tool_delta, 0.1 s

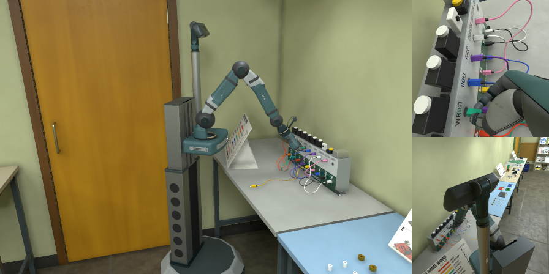R 548 655 1849, 66 52 54, 10 66 -75, 0, tips 14 39 123, 16 59 124, 7 45 62. Base. Camera 812, -1 30 95, 100 3 0

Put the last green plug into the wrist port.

R505496507501500499500t507534482i507465480m500500500 B500500500
